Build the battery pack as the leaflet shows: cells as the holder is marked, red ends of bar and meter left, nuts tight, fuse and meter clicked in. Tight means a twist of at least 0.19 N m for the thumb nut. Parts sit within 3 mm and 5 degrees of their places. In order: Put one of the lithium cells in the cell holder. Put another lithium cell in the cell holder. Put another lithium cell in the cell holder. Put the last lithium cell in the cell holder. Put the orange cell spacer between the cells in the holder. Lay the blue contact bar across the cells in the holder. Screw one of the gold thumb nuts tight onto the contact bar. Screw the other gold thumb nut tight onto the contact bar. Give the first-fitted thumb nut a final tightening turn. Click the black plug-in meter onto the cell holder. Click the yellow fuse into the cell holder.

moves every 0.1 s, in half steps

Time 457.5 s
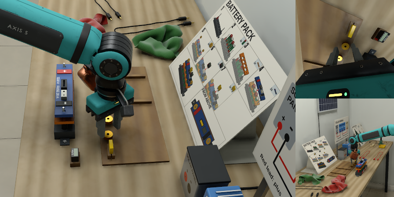C541 R494670415501600500426501433040

R492530499
R494522499
hold
hold
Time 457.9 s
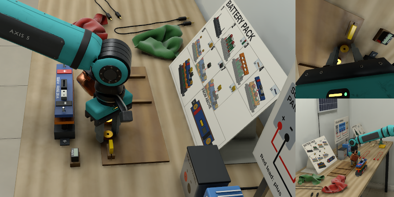C541 R493674415500600499427499432040

hold
R498498500500500500460
hold
hold
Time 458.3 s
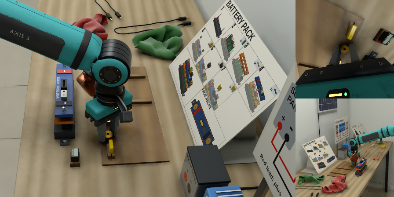C541 R493675415500600499427499432028

hold
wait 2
R496476500
R490454503500496500500
R470422504500482500500
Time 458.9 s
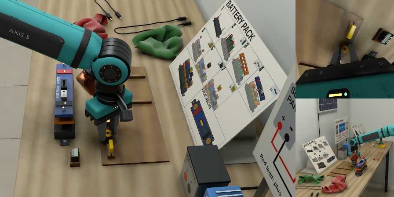C541 R493674415499600499427499432025

R444400503500468500500
R416388504500452500500
R394388505500440500500
R380402509500434500500
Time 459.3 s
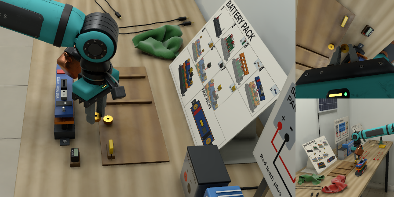C541 R483657415500600500442500418025

R378424509500432502500
R398456507500444502500
R424486503500458502500
R454502502500474502500
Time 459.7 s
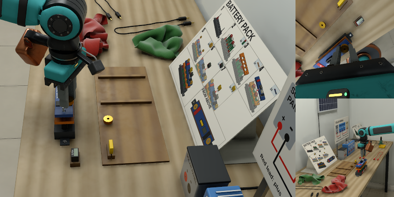C541 R468648416500600500468500405025

hold
hold
hold
hold
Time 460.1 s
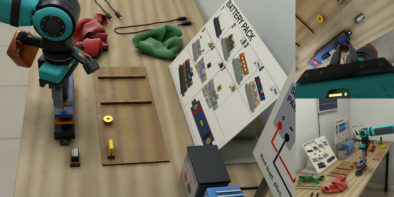C541 R464649416499600500476500403025

R498498500
hold
R502502498
R504504498500502498500
R505506495
R507508493
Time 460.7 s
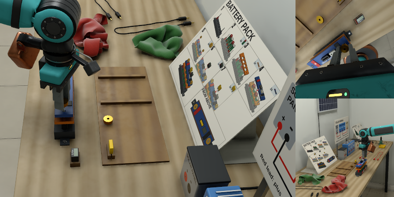C541 R465650416500600500476500403025

R505510493
R503512496
R502512498
R500512498
R500516498
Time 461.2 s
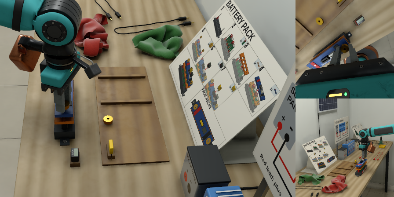C541 R465651415500600500476500403025

R500520498
R500498500
hold
hold
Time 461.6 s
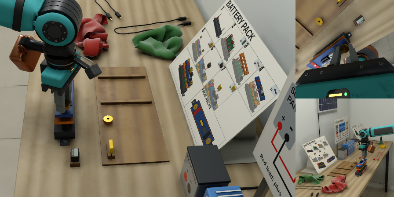C541 R465651415500600500476500403025

hold
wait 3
R494496499
hold
R492500501
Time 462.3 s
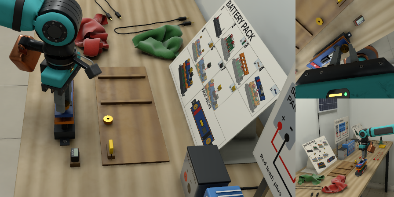C541 R465651415500600500476500403025

R492504501
R494510503
R494514503
R496518502
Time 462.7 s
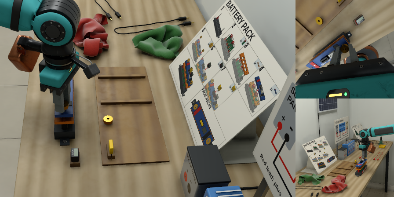C541 R465652415501600500476500403025

R498518500
hold
hold
hold
R496506500500544502500
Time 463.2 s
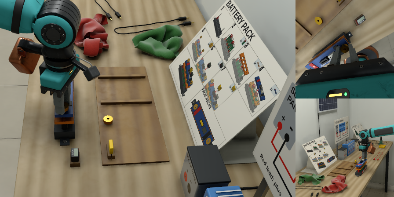C541 R465653416501600500476500403025

R496506500502590502500
R496506500502630502500
R496506500502646500500
R496506499502652500500
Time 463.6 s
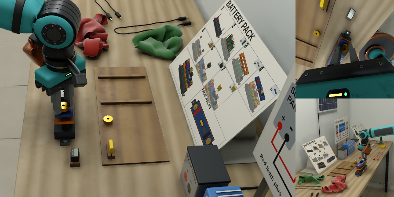C541 R465653416500600500430500429025

R496506499502656500500
R496506499502656500500
R496506499502658500500
R496506499500656500500
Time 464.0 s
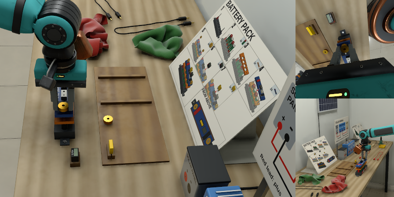C541 R465653416500600500400500501025

R496506499500656500500
R494506499500656502500
R494506499500658502500
R494506499500658502500
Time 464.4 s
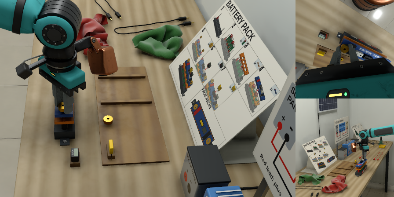C541 R465653416500600500432500573025

R494506499500658502500
R494506499500656502500
R494506499500656502500
R494506499500656502500
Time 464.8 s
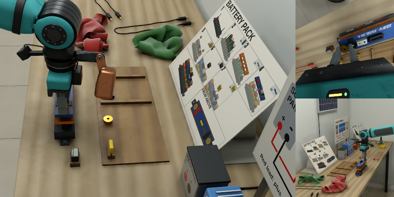C541 R465653416501600500507500600025

R494508501500656502500
R494506501500658502500
R494506501500658502500
R494506503502658502500
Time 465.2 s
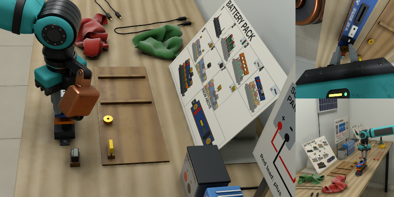C541 R465654415501600500577499563025

R494506503502656502500
R494506503502656502500
R494506503502656502500
R494506503502656502500
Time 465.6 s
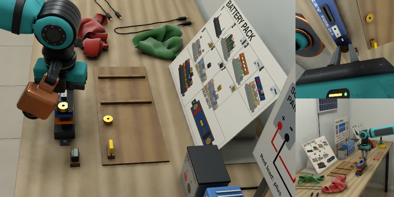C541 R465654415501600500599499487025

R494506503502656502500
R494506503502656502500
R494506503502658502500
R496506502502636502500
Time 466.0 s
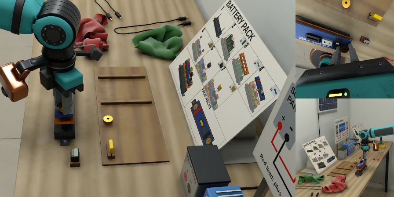C541 R465654415501600500559499419025

R496506502502594502500
hold
hold
hold
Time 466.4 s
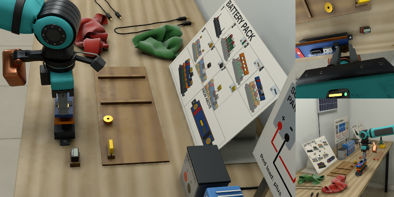C541 R465654416500600500523500403025

hold
hold
R498498500500500500500
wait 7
R498498500500500500514
R498498500500500500511
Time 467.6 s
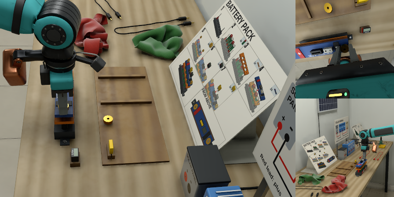C541 R465654416500600500522500402026

hold
hold
R498498500500494500500
R498500500500456500500
R498502500500412500500
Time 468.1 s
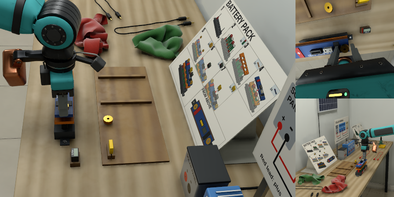C541 R465654416500600500526500403036

R498502500500374500500
R498502500500354500500
R498500500500348500500
R498498498500346500500
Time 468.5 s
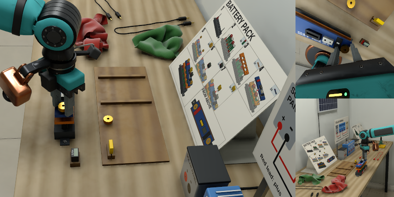C541 R465654416500600500581500442036

R498498498500344500500
R498498500500344498500
R498498500500344498500
R498498500500344498500
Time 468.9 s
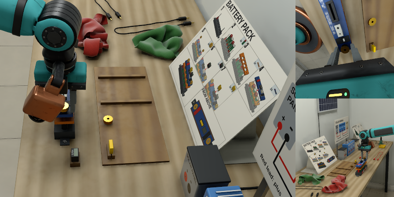C541 R465654415500600500598500520036

R498498500500344498500
R498498500500344498500
R496498500500344498500
R498498500500344498500
